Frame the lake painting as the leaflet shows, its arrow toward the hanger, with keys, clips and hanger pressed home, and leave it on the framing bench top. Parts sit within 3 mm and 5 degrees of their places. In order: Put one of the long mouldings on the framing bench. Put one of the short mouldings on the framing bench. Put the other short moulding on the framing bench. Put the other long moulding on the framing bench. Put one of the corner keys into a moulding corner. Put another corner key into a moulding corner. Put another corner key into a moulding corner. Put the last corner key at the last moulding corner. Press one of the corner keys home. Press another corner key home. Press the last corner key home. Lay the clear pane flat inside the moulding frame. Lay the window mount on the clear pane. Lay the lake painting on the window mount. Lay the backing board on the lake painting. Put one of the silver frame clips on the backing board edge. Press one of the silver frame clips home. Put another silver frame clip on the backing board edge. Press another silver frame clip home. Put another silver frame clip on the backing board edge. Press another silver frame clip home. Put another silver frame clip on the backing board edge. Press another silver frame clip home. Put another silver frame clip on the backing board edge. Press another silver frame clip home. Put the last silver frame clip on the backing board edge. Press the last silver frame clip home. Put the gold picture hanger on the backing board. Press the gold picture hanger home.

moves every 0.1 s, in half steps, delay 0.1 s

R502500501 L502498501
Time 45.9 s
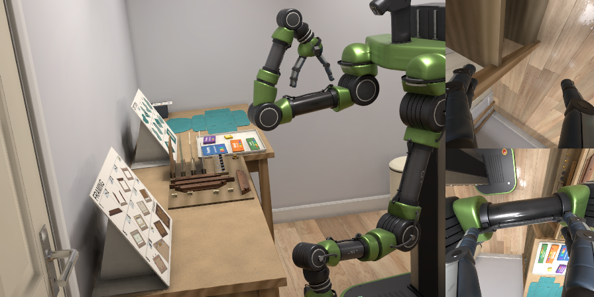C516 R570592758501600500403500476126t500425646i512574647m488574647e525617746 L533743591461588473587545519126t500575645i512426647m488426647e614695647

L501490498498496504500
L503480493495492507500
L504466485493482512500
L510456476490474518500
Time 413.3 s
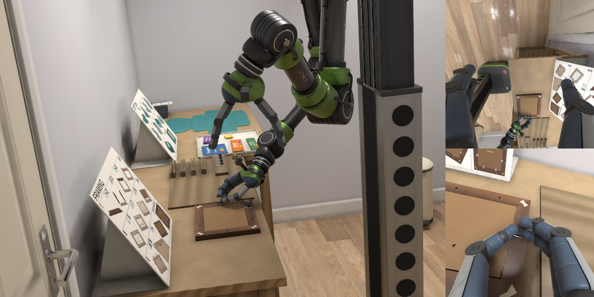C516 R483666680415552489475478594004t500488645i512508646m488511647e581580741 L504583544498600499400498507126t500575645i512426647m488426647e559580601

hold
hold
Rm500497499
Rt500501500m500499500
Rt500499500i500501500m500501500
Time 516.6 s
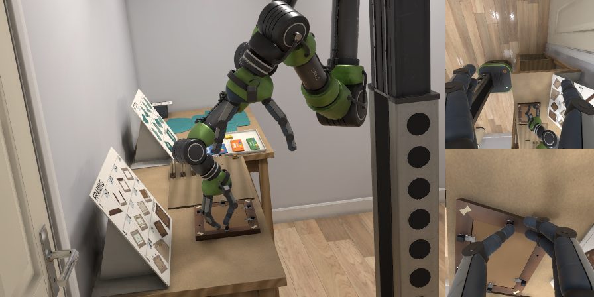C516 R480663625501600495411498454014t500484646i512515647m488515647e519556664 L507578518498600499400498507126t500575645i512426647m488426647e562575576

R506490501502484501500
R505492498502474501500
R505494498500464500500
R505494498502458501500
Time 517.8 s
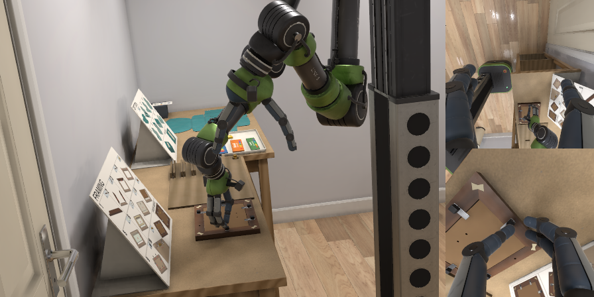C516 R483662623502600498456499410014t500484646i512515647m488515647e525557660 L507578518498600499400498507126t500575645i512426647m488426647e562575576

R511500500501452503500
R511498500502452501500
R508500501502452501500
R509500499501452503500
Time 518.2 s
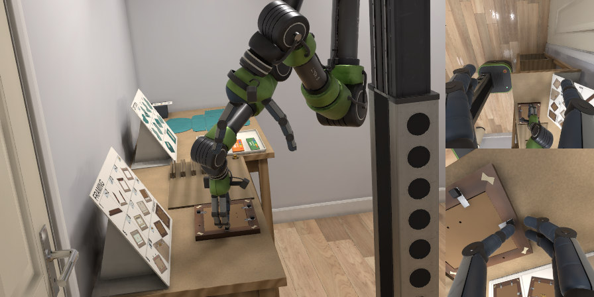C516 R484662623501600499482499402014t500484646i512515647m488515647e530561662 L507578518498600499400498507126t500575645i512426647m488426647e562575576

R510504502501454503500
R510504502501460503500
R508502501501468503500
R506502502502478501500
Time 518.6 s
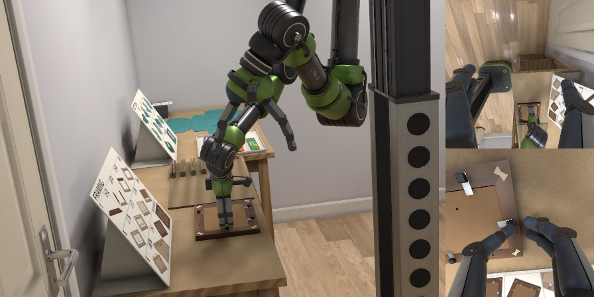C516 R485663623500600500508500400014t500484646i512515647m488515647e534564664 L507578518498600499400498507126t500575645i512426647m488426647e562575576

R504500502500486500500
R503500503500492500500
hold
hold
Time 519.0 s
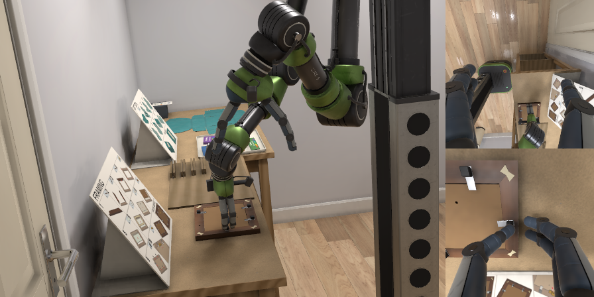C516 R486663623500600501516501401014t500484646i512515647m488515647e535564664 L507578518498600499400498507126t500575645i512426647m488426647e562575576

hold
R502500501
R500502500
R500504500
hold
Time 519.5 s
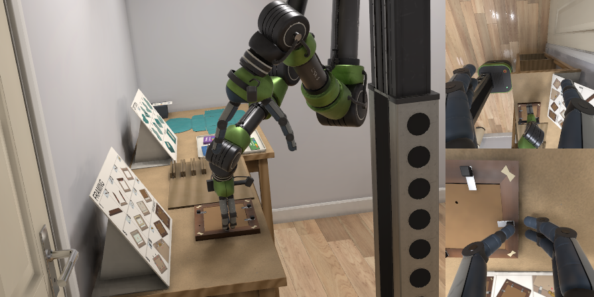C516 R486663623500600501516501401014t500484646i512515647m488515647e535564664 L507578518498600499400498507126t500575645i512426647m488426647e562575576

R501504503
R501504503
hold
R502502501
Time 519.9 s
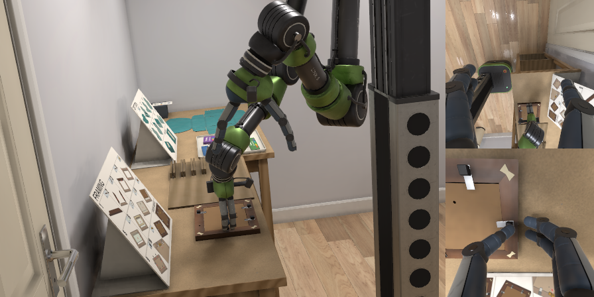C516 R485664622500600501516501401014t500484646i512515647m488515647e535563663 L507578518498600499400498507126t500575645i512426647m488426647e562575576

hold
R502500501500502500500
R501500503500506500500
R499500502500508500500
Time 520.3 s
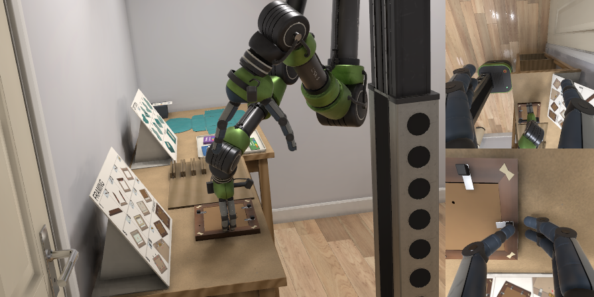C516 R486664622500600501516501401014t500484646i512515647m488515647e534563663 L507578518498600499400498507126t500575645i512426647m488426647e562575576

R498500504500510500500t500499500
R498500504500510500500
R501500503499510502500
R501500503
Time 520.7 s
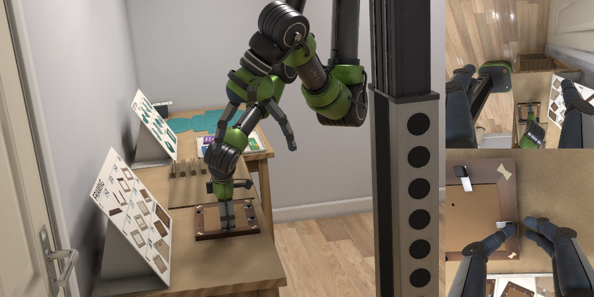C516 R485664622500600501511501401014t500484645i512515647m488515647e533562662 L507578518498600499400498507126t500575645i512426647m488426647e562575576

hold
hold
hold
hold
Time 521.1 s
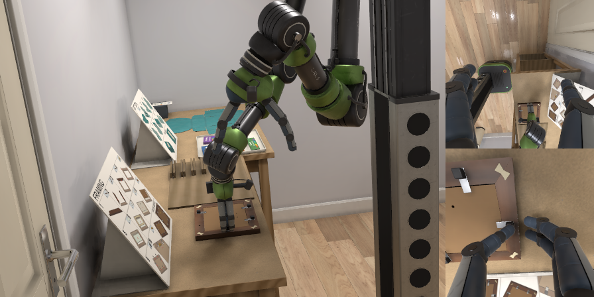C516 R485664622500600501508501400014t500484645i512515647m488515647e533562662 L507578518498600499400498507126t500575645i512426647m488426647e562575576

R501502503
R501504503
R502506501
R502506501t500498501
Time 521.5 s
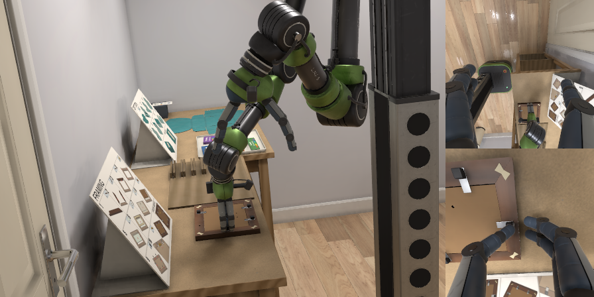C516 R485665622500600501508501400013t500484645i512515647m488515647e532562661 L507578518498600499400498507126t500575645i512426647m488426647e562575576

R502506501
R501508503
R501510503
R501512503
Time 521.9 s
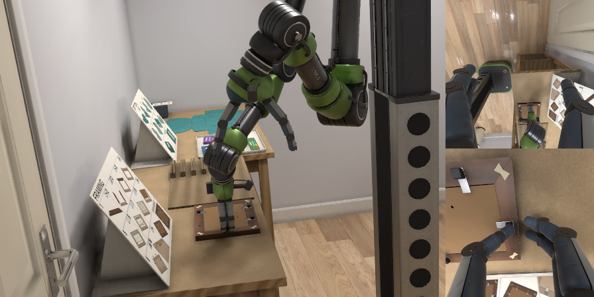C516 R485665622499600501508501400014t500484645i512515647m488515647e531560660 L507578518498600499400498507126t500575645i512426647m488426647e562575576

R501500503500500500500t500498502
hold
hold
hold
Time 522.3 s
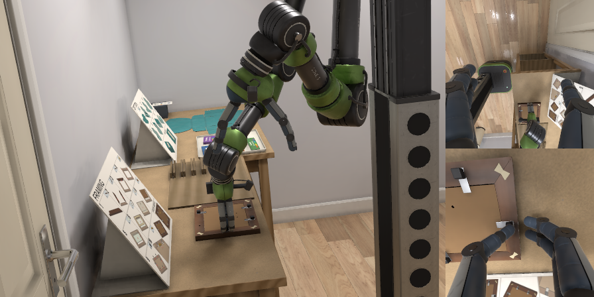C516 R485665622500600502508502400014t500484646i512515647m488515647e531560660 L507578518498600499400498507126t500575645i512426647m488426647e562575576

hold
hold
R503500503
R503494503498500499500
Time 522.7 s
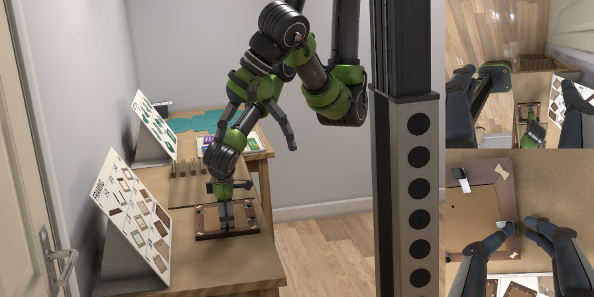C516 R485665622500600502508502400014t500484646i512515647m488515647e532561660 L507578518498600499400498507126t500575645i512426647m488426647e562575576

R502488505
R499480517498498499500t500498500
R497472532t500500499
R493478562t500501499
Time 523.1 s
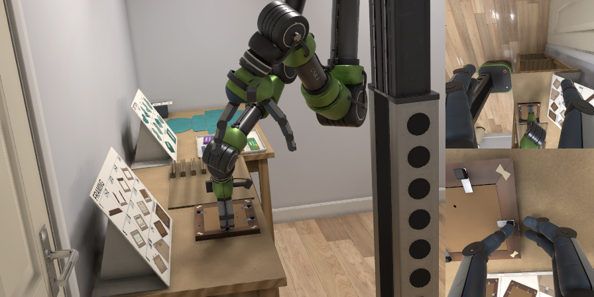C516 R485663623500600501508501400016t500482647i512515647m488515647e533563663 L507578518498600499400498507126t500575645i512426647m488426647e562575576

R490488589500496500500
R486498609500494500500
R484502617500492500500t500501500
R483500619500492500500
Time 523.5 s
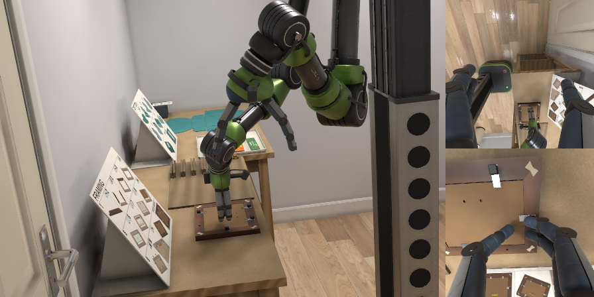C516 R483661635500600501510501401015t500483646i512515647m488515647e539570675 L507578518498600499400498507126t500575645i512426647m488426647e562575576

R483500619500492500500
R483498619499492502500
R486500618499492502500
R488500619501492503500
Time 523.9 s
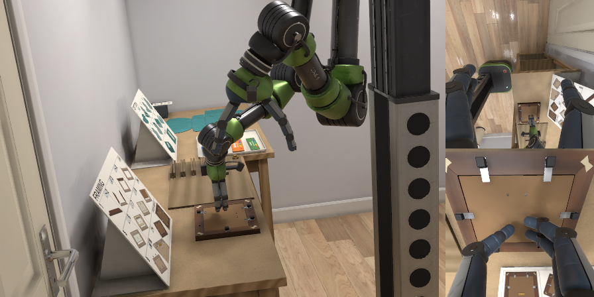C516 R480661656501600500515500401014t500484646i512515647m488515647e548575690 L507578518498600499400498507126t500575645i512426647m488426647e562575576

R488500619502492501500
R488500619502492501500
R488500619500492500500
R491502618499490502500
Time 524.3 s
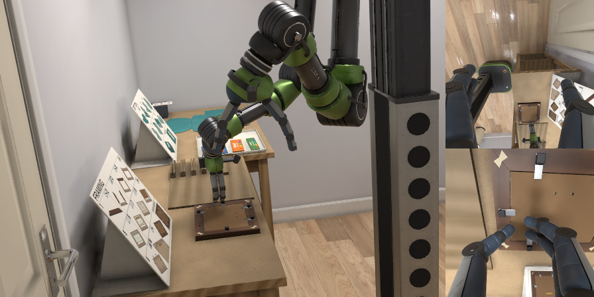C516 R478661673501600500519500402014t500484646i512515647m488515647e553576695 L507578518498600499400498507126t500575645i512426647m488426647e562575576

R491502616501490503500
R491500616501490503500
R493500617502492501500
R493500617502492501500
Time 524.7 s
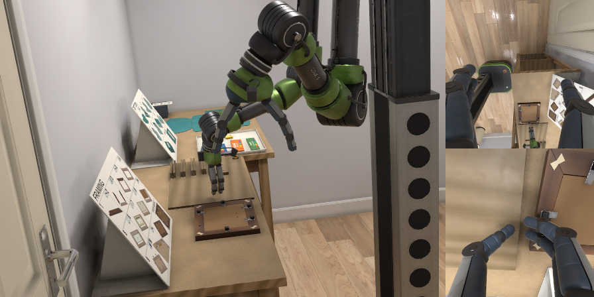C516 R476661692500600499525499403014t500484646i512515647m488515647e559577700 L507578518498600499400498507126t500575645i512426647m488426647e562575576

R494500619502492501500
R494500619501492503500
R496502620502492501500
R499502619502492501500
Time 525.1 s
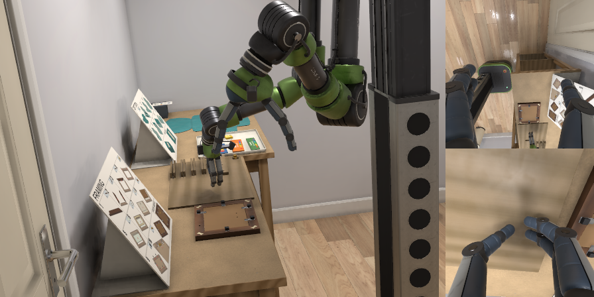C516 R475661712501600499529499404014t500484646i512515647m488515647e562577702 L507578518498600499400498507126t500575645i512426647m488426647e562575576

R499502619502492501500
R500502617500492500500
R500502617500492500500
R501500618502492501500
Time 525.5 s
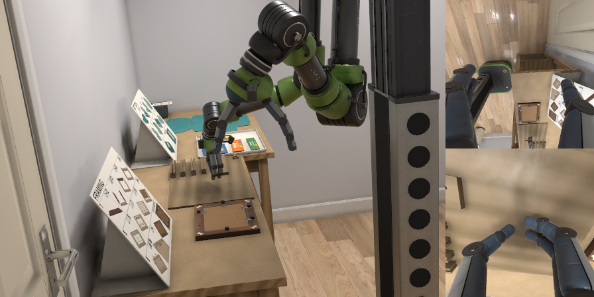C516 R475662731501600499533499406014t500484646i512515647m488515647e561577703 L507578519498600499400498507126t500575645i512426647m488426647e562575576

R503498619501492503500
R508500619502492501500
R508500619502492501500
R505500620502492501500
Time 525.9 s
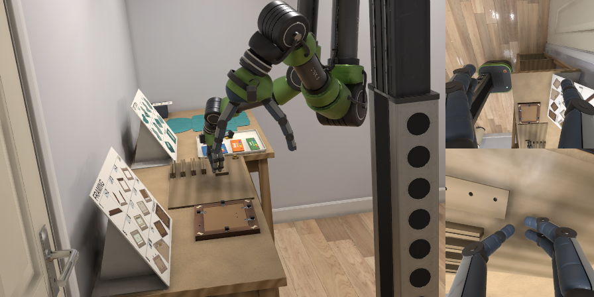C516 R475662753500600499538499408014t500484646i512515647m488515647e556577706 L507578519498600499400498507126t500575645i512426647m488426647e562575576

R508500619502492501500
R508500619500492500500
R510498618500490500500
R510498618500490500500
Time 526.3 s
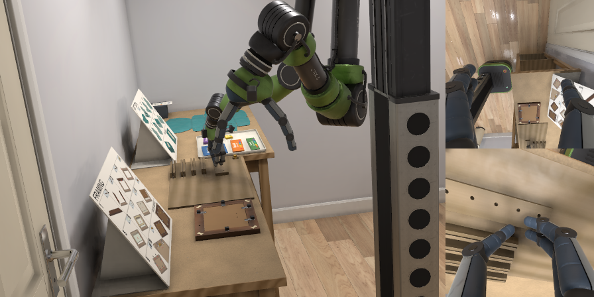C516 R476662770500600499542499409014t500484646i512515647m488515647e551576711 L507578519498600499400498507126t500575645i512426647m488426647e562575576

R510498618502492501500
R510500618502492501500
R509502615503492499500
R509504606502494496500
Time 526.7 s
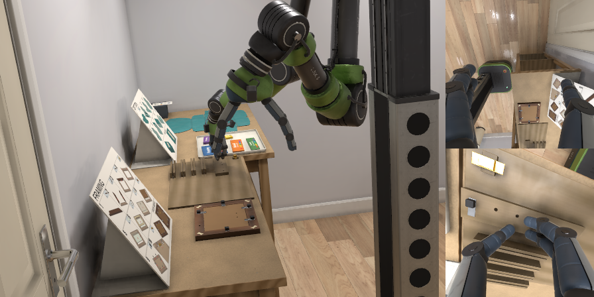C516 R478662789500600499547499412014t500484646i512515647m488515647e544573721 L507577519498600499400498507126t500575645i512426647m488426647e562575576

R508506593502496496500
R509506571500498496500
R507504549502498496500
R508502527
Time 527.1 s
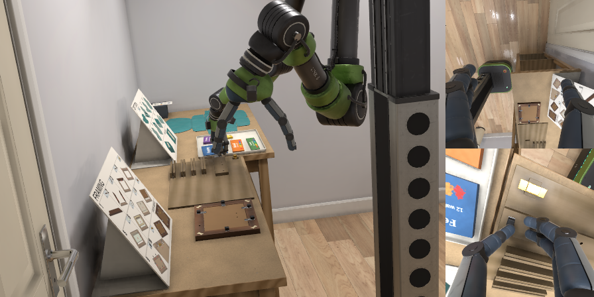C516 R479664805502600499549498413013t500485645i512515647m488515647e537567734 L507577519498600499400498507126t500575645i512426647m488426647e562575576

R503500512
hold
R502498501500500500500
hold
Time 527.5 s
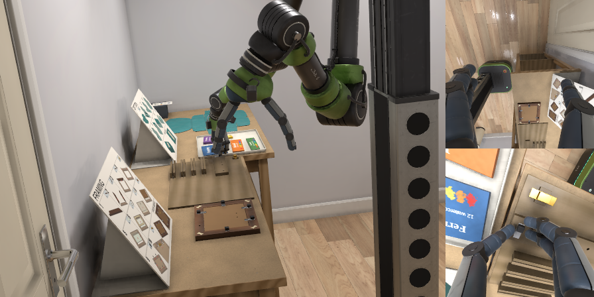C516 R480664809504600500550498413014t500484646i512515647m488515647e535565738 L507577519498600498400498507126t500575645i512426647m488426647e562575576

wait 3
R501498498
R502498496
hold
R502498496
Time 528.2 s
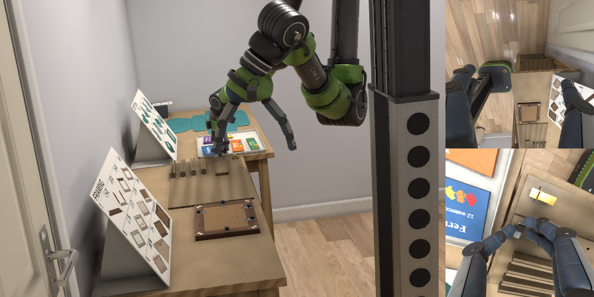C516 R480664809504600499550498413014t500484646i512515647m488515647e535565737 L507577519498600498400498507126t500575645i512426647m488426647e562575576

hold
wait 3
R505500498502504501500
R505502498
R503504497
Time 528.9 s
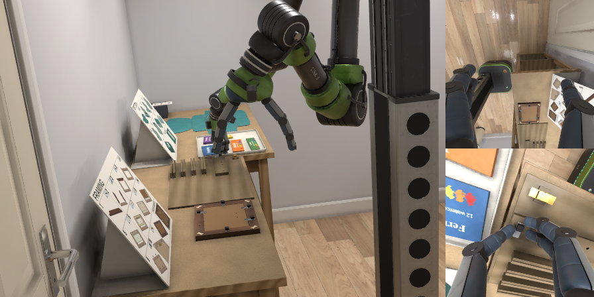C516 R480664808504600500549498413014t500484646i512515647m488515647e535565737 L507577519498600498400498507126t500575645i512426647m488426647e562575576

R503504499502502501500
R503504499
hold
R501502498
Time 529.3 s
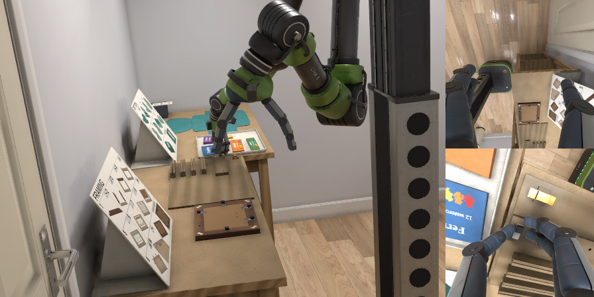C516 R480665808503600501548499412014t500484646i512515647m488515647e535565737 L507577519498600498400498507126t500575645i512426647m488426647e562575576

R500502500
hold
R503502499
hold
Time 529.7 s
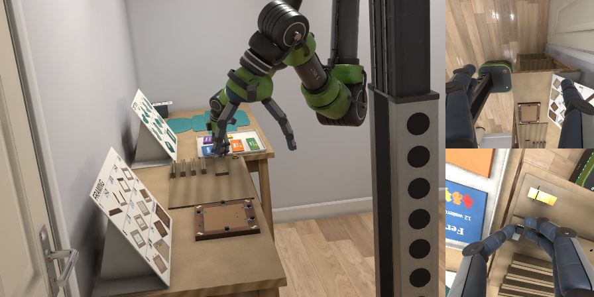C516 R480666808503600501548499412014t500484646i512515647m488515647e535565737 L507577519498600498400498507126t500575645i512426647m488426647e562575576

R503502499
hold
R502502501
R503498499t500499500
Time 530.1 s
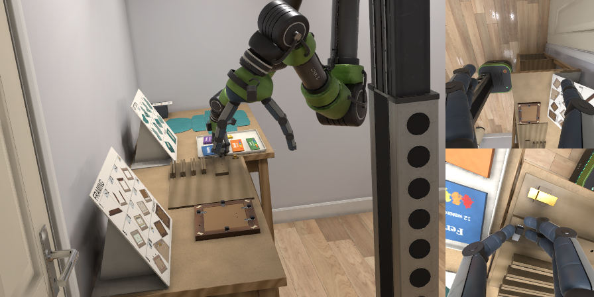C516 R480666808503600501548499412013t500484646i512515647m488515647e534565738 L507577519498600498400498507126t500575645i512426647m488426647e562575576

hold
hold
hold
hold
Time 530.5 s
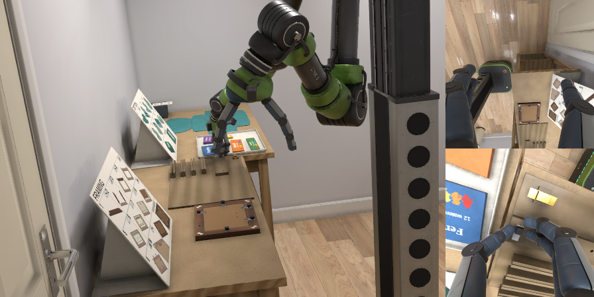C516 R480666808503600501548499412014t500483646i512515647m488515647e535565737 L507577519498600498400498507126t500575645i512426647m488426647e562575576

hold
R502498501
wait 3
Rt500504500i500496500m500496500
Rt500505500i500495500m500495500
R502498501t500505500m500495500
Rt500503499i500497499m500498499
